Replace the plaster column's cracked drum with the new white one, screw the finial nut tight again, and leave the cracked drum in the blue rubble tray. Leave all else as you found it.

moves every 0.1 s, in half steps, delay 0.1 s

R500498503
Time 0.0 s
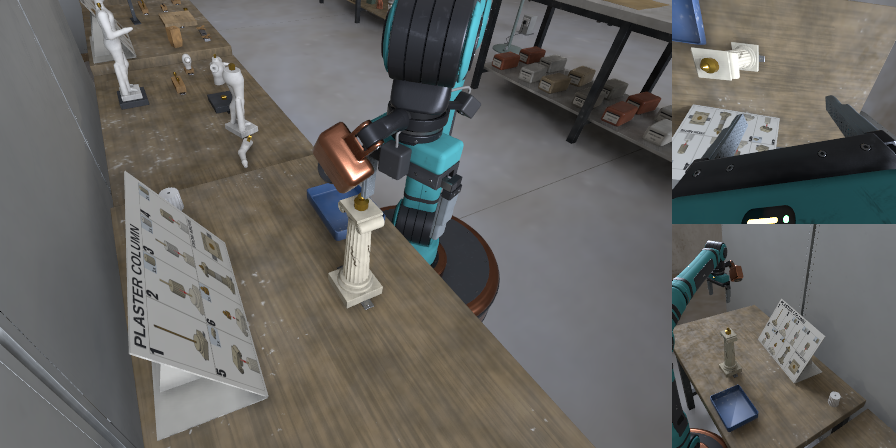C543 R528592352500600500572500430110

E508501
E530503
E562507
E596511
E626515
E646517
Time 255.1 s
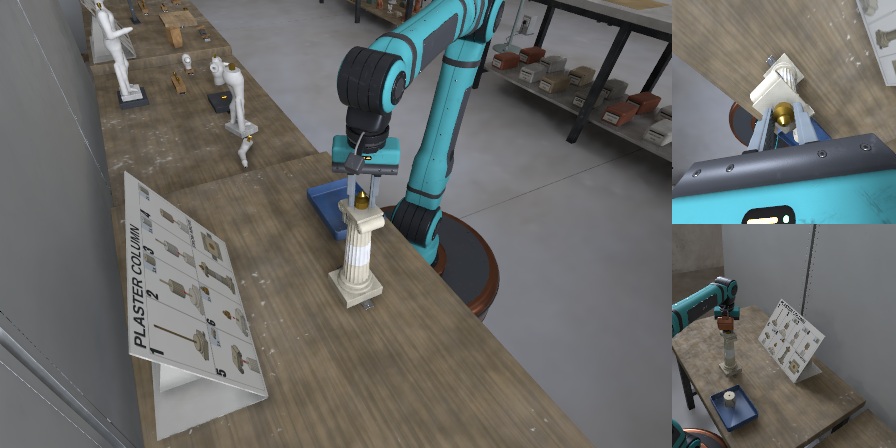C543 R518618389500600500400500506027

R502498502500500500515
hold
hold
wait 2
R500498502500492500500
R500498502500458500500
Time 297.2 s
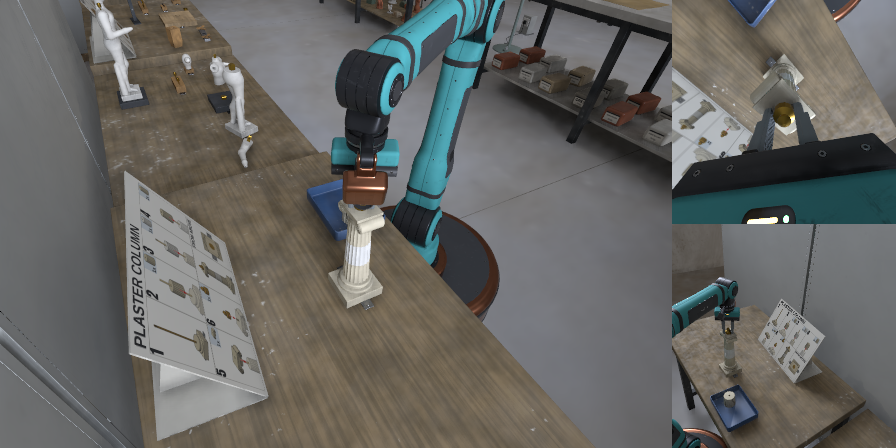C543 R518619389501600501600499494027

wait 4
R502498502500508500500
R502498502500538500500
R500498502500570500500
R500498502500592500500
R500498502500600500500
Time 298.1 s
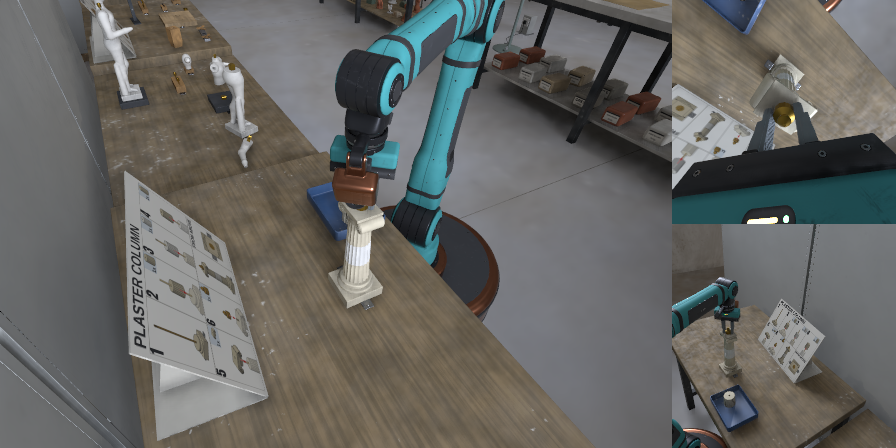C543 R518619389501600500593499464027

R501498502500602500500
R501498502500602500500
R501498502500602500500
R501498501500602500500
R502498501500604500500
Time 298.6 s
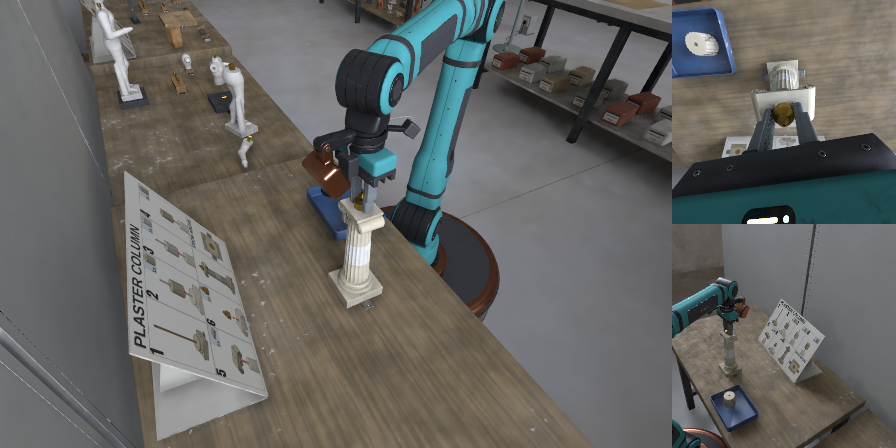C543 R518619389501600500544499410027

R502498501500604500500
R502498501500604500500
R500496500500602500500
R500496500500602500500
R500496502500602500500
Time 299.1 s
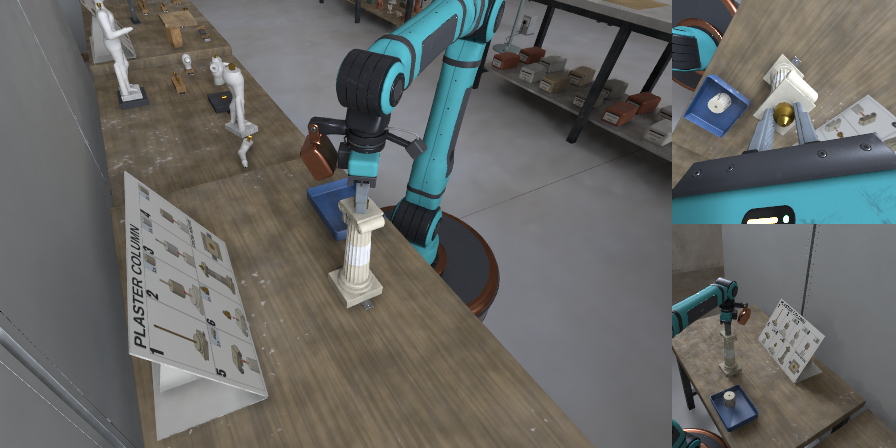C543 R518619389500600499471499404027

R501496502500602500500
R501496502500604500500
R501496502502604499500
R501496501501604499500
R502496501500602500500
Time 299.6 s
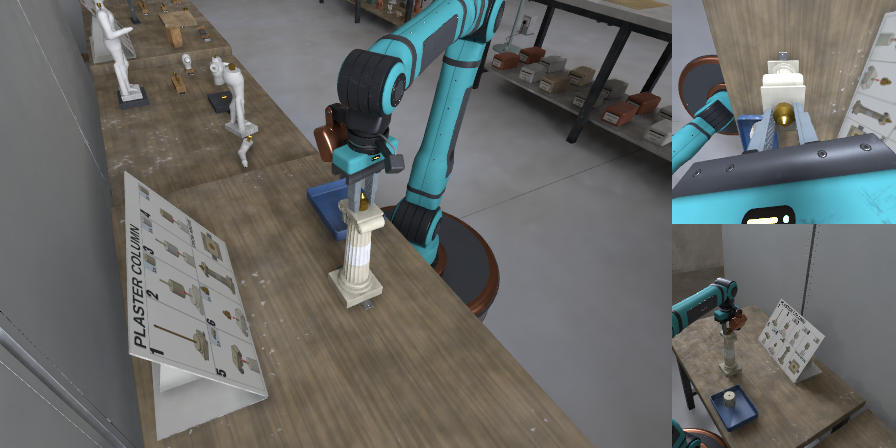C543 R518619389500600499414500450027

R502496501500588500500
R502496501500568500500
R501498502500494500500
hold
hold
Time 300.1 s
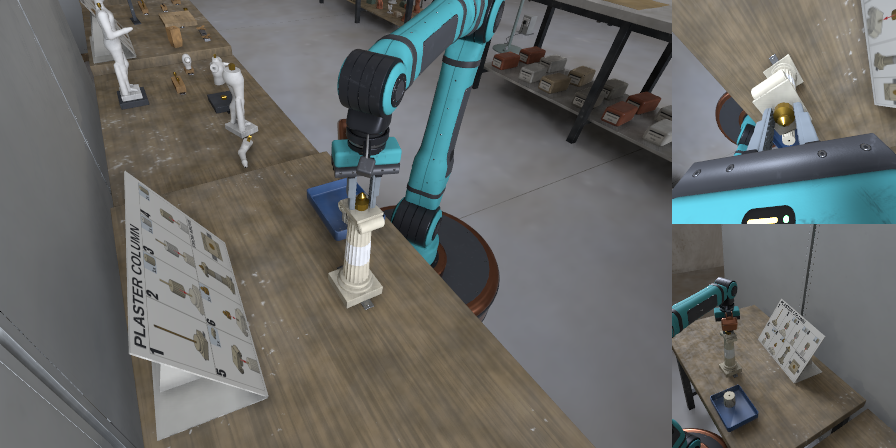C543 R518619389500600500403500477028

hold
hold
R501498502500500500515
hold
hold
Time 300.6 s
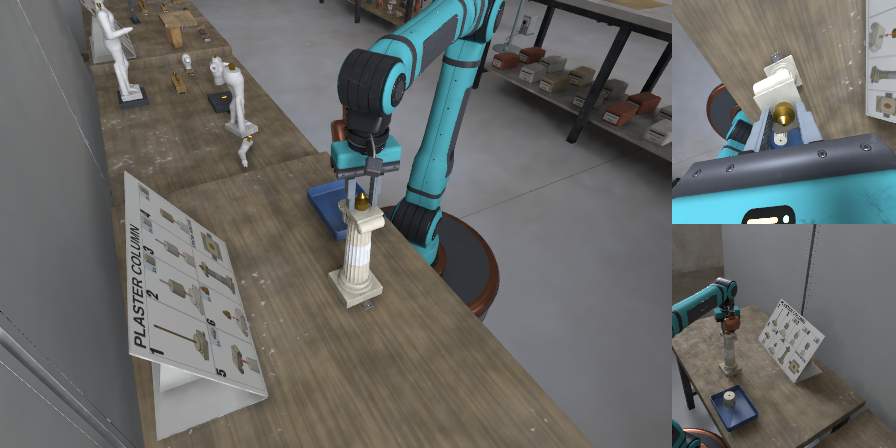C543 R518619389500600500404500473042

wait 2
R502498501500486500500
R500498500500450500500
R500498500500414500500
R502498501500390500500
R502498501500382500500
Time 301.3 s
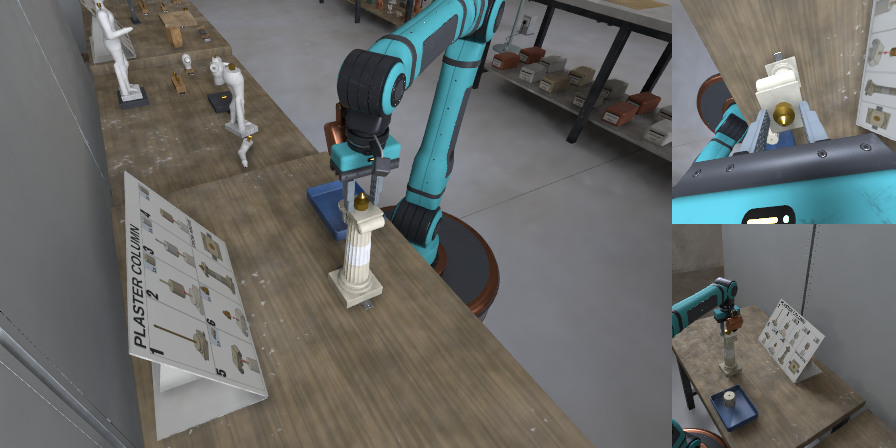C543 R517619389500600500416500445042

R503498502498380499500
R501498501497394500500
R501498502498430501500
hold
R501498504
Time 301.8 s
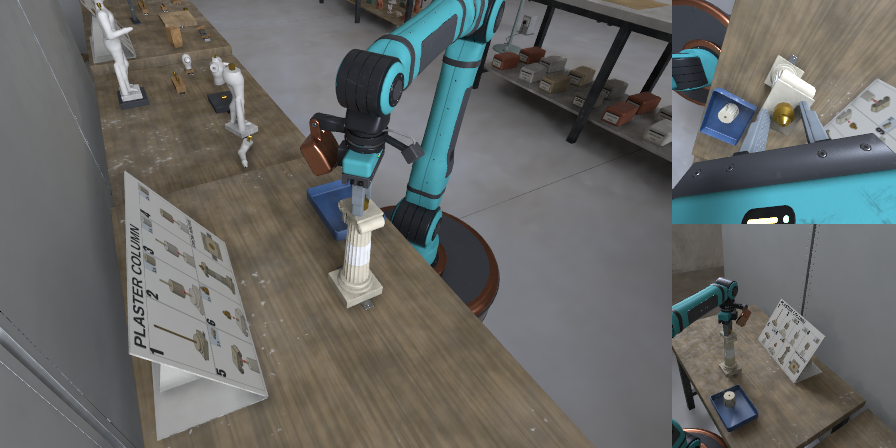C543 R518619389501600499473499404042

R501498504500498500500
hold
hold
hold
R500498502500500500496
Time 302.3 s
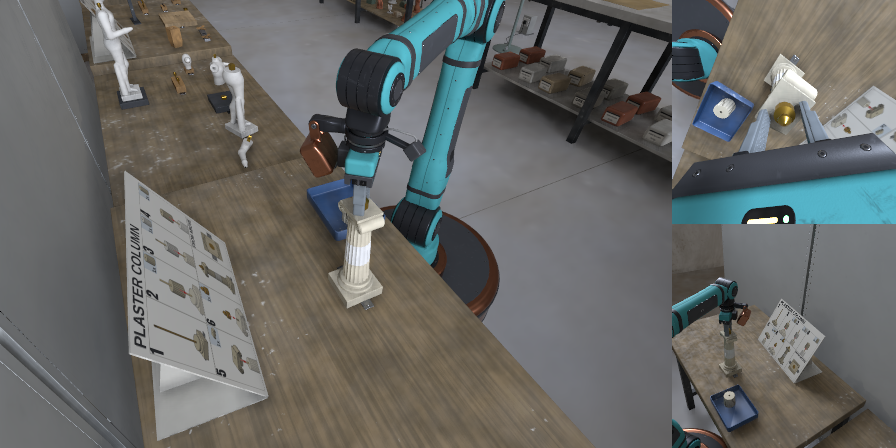C543 R518619389500600499475500403042

hold
R500498502500500500496
hold
R502498500500500500496
hold
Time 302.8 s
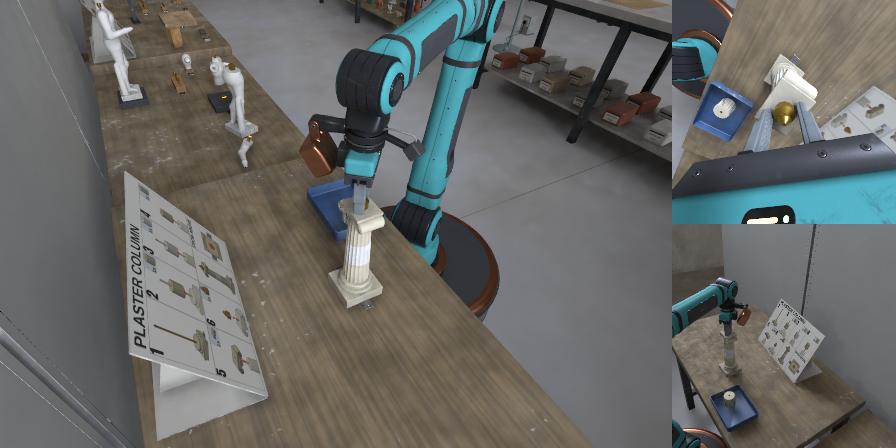C543 R517619389501600500475500403031

R502498501500500500496
hold
R500498502500500500496
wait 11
R500498502500504500500
R500498502500512500500
R502498501500522500500
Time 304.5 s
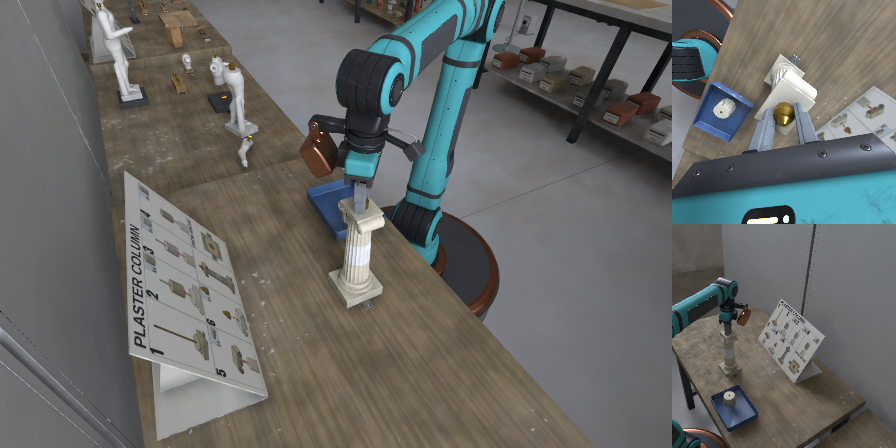C543 R518619389501600500474500403028

R502498501500528500500
R502498501500528500500
R501498502500524500500
R501498502498518501500
R501498502498512501500
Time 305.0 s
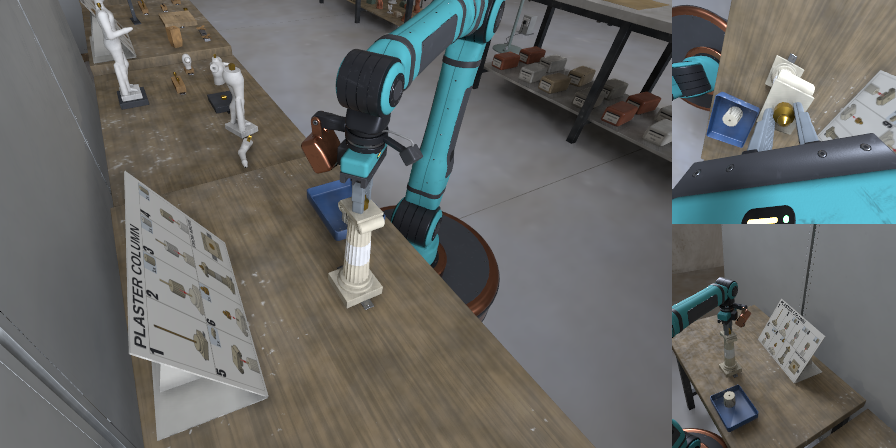C543 R518619389501600500457500410027

R501498502500510500500
R501498502500512500500
R501498502500518500500
R501498502500520500500
R503498501500516500500
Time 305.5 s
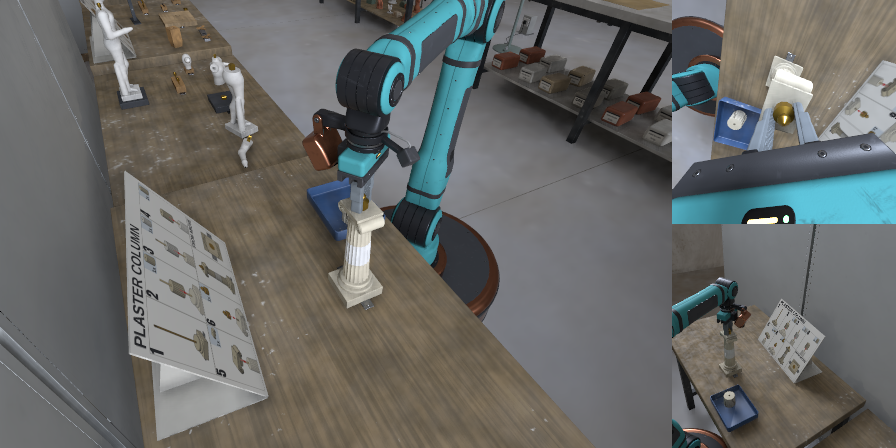C543 R517619389500600499449500414027

R503498501500512500500
R501498502500510500500
R501498502500512500500
R501498502500512500500
R501498502500510500500
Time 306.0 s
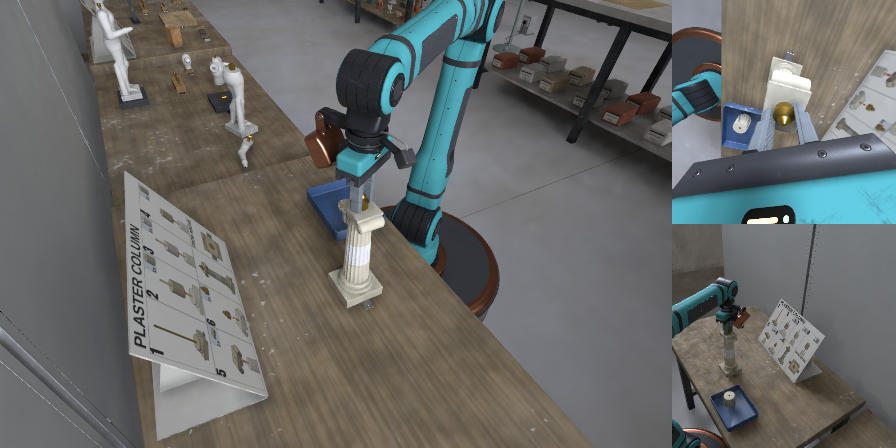C543 R518619389500600500442500419027

R501498502500510500500
R501498502500510500500
R501498502498516501500
R501498502498520501500
R501498502500526500500
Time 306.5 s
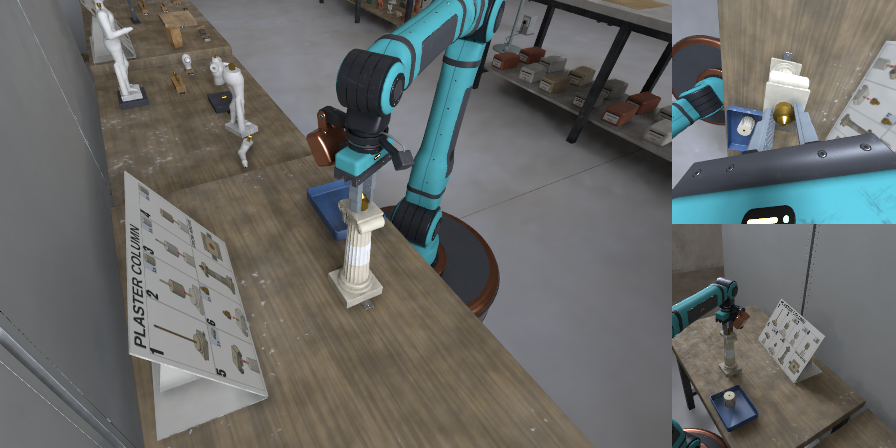C543 R518619389500600499435499424027

R501498502500528500500
R501498501500530500500
R501498501500528500500
R501498501500528500500
R502498501500526500500
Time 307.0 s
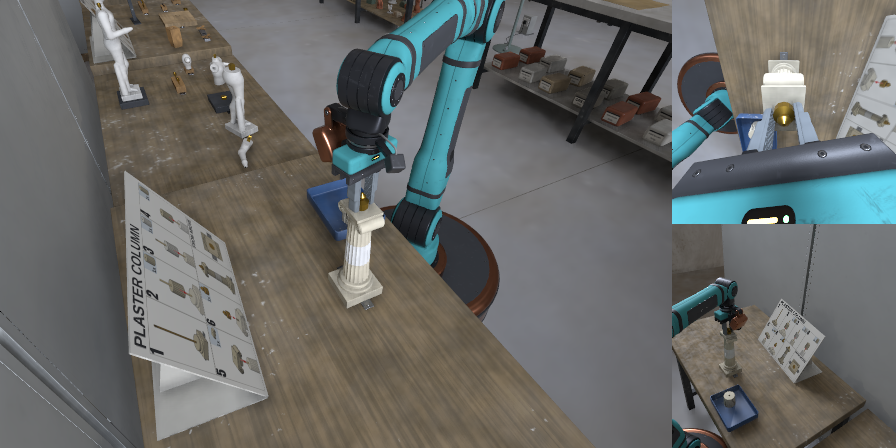C543 R518619389500600500421500438028

R502498501500522500500
R500498503500516500500
R501498503500512500500
R501498503500510500500
R502498501500510500500
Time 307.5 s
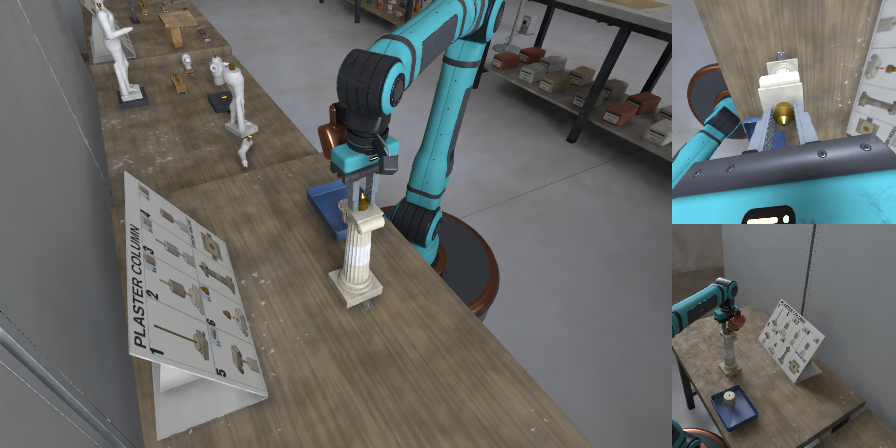C543 R518619389500600500415500448028

R502498501500510500500
R502498501500510500500
R502498501500510500500
R501498503499512502500
R501498503499518502500
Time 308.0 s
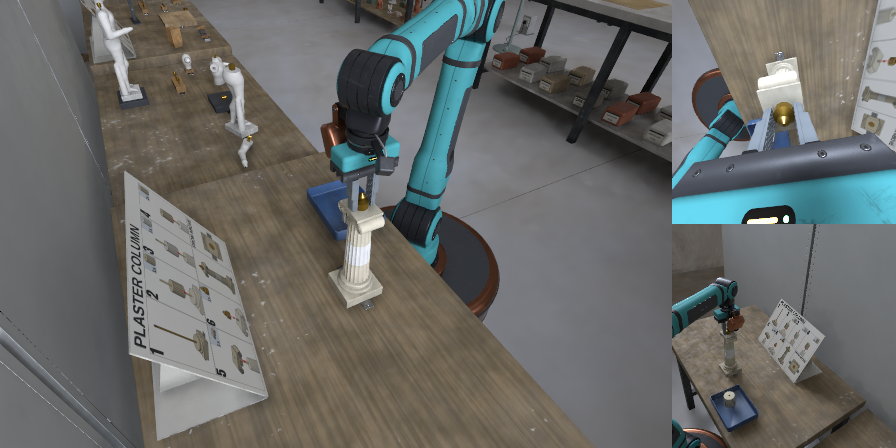C543 R518619389500600500411500454028

R501498503500524500500
R502498501500524500500
R502498501500518500500
hold
hold
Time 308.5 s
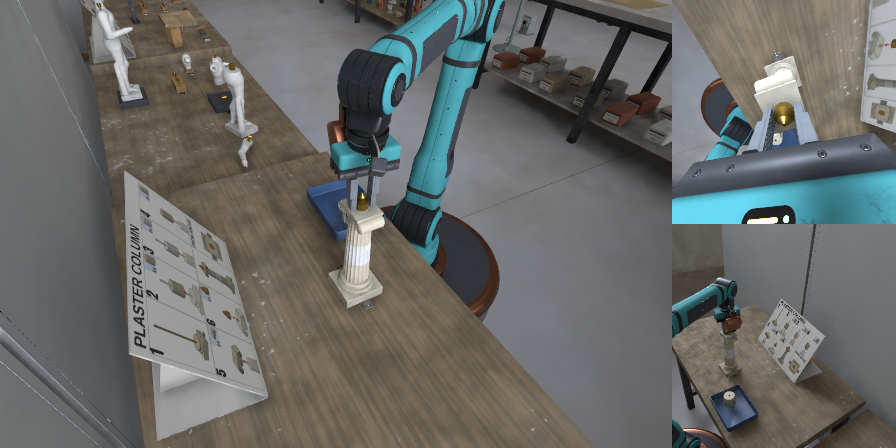C543 R518619389500600500406500466027

hold
R501498503500502500500
R501498503500524500500
R501498503500554500500
R501498503500578500500
R502498500500590500500
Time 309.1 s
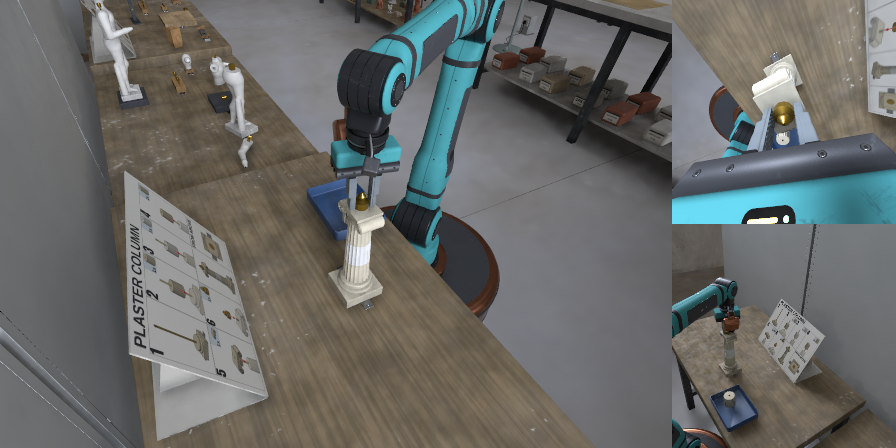C543 R518619389500600500401500489028

R502498500500592500500
R500498502500586500500
R500498502500560500500
hold
R499498503
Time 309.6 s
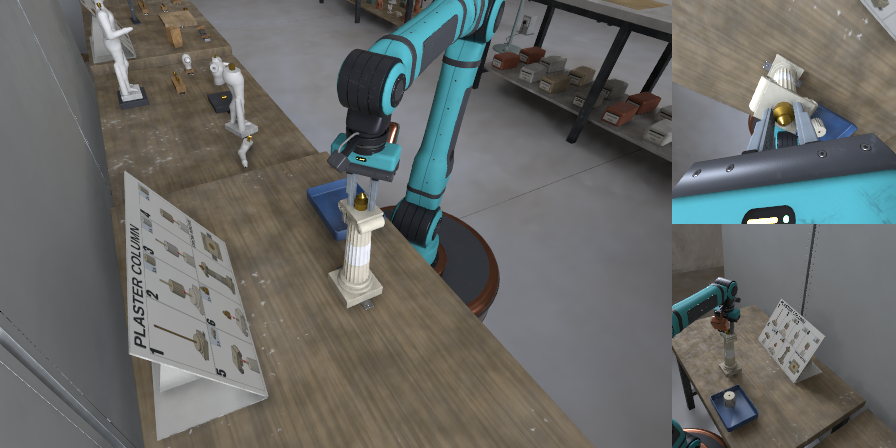C543 R518619389500600500408500540028

hold
hold
R501498502500500500515
hold
hold
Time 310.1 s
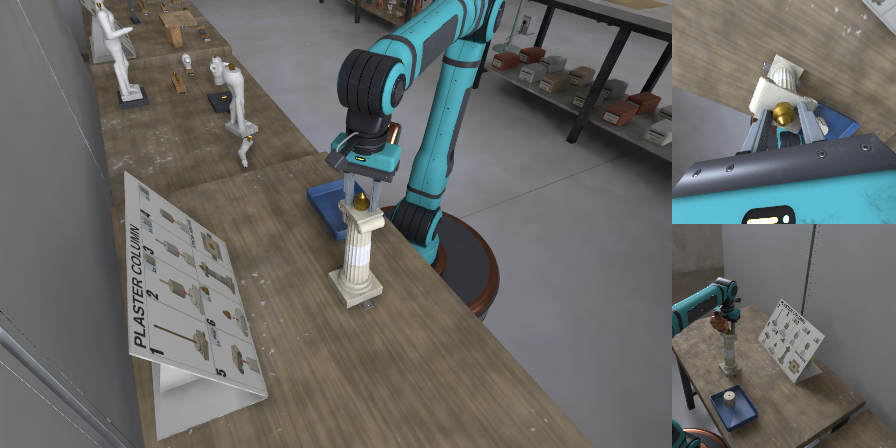C543 R517619389500600500409500540042

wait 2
R501498502500484500500
R503498501500448500500
R503498501500410500500
R503498501500386500500
R502498502498376500500
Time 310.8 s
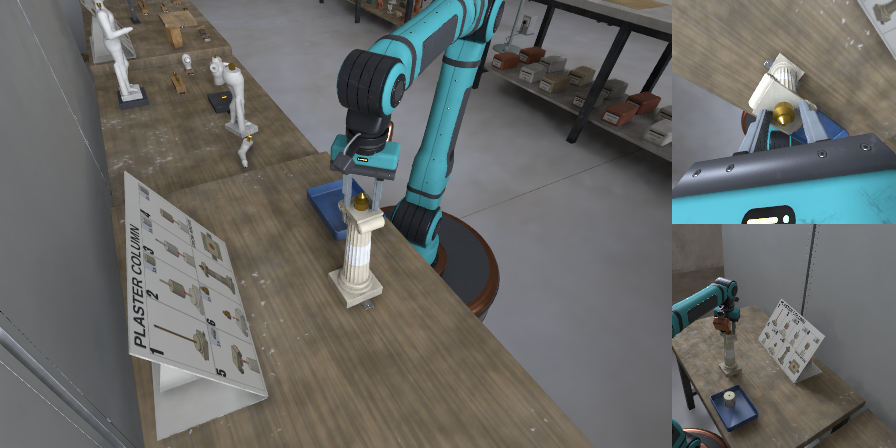C543 R518619389500600500400500510042

R502498502498374500500
R502498502498374500500
R501498503500376500500
R500498500500376500500
R502498501499376502500
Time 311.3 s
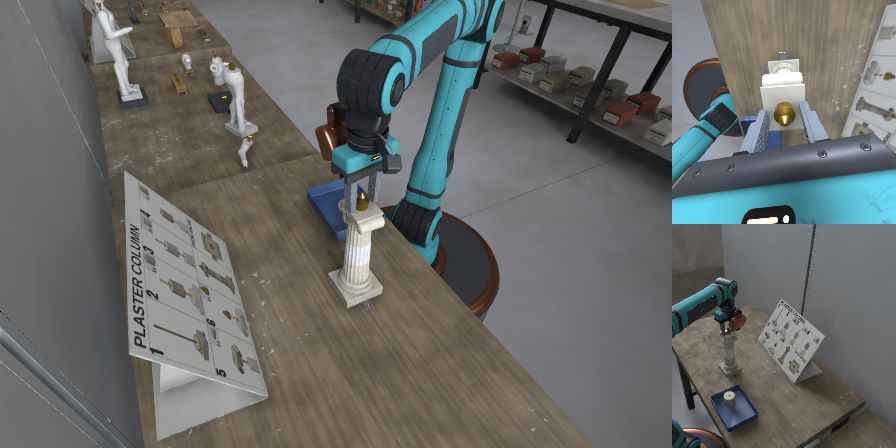C543 R518619389501600500431500428042

R501498502498374501500
R504498503498374501500
R503498501500374500500
R502498500500376500500
R500498502500376500500
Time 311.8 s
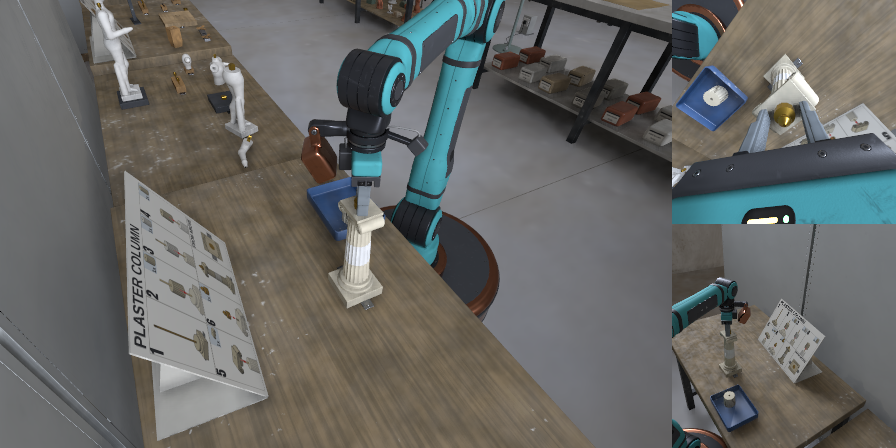C543 R518619389501600500515500401042

R500498502498376500500
R501498503498374499500
R502498501498374499500
R501498501500374500500
R501498502500376500500
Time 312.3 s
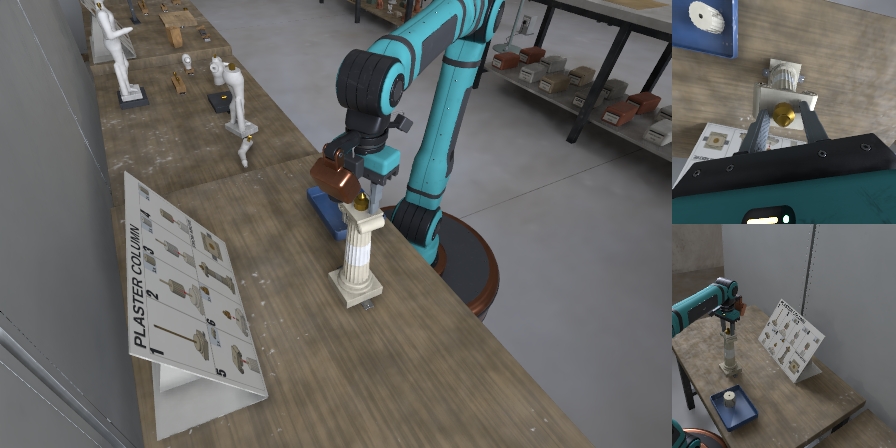C543 R518619389501600500587499451042

R501498502500376500500
R501498504498376500500
R500498504498374500500
R500498502500374500500
R500498500500374500500
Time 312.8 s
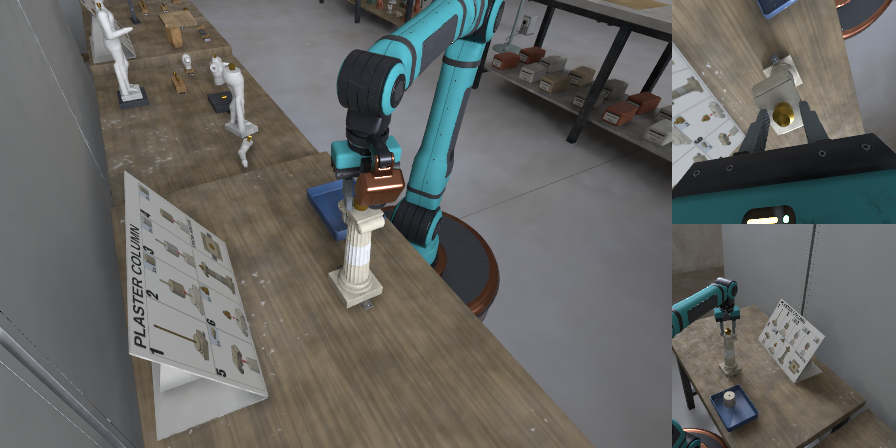C543 R518619389500600500592500539042

R500498500500376500500
R502498501500376500500
R503498503500376500500
R501498502500374500500
R501498502500396500500
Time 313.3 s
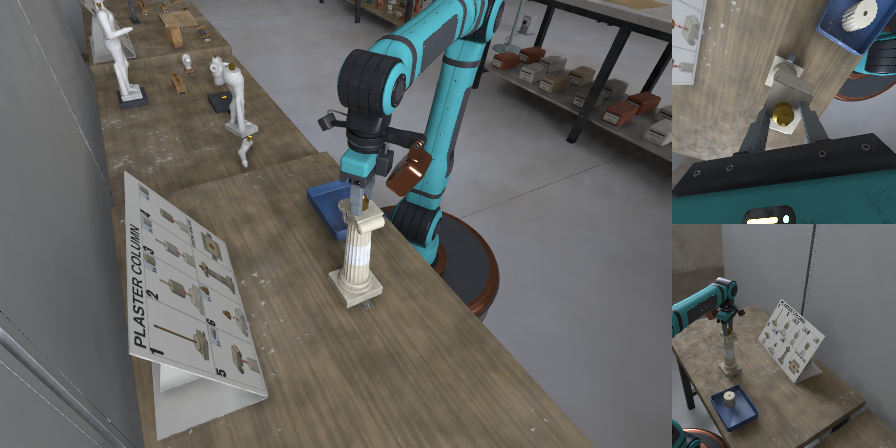C543 R518619389500600500526500596042

R500498502500436500500
hold
R502498500
hold
R502498500500500500500
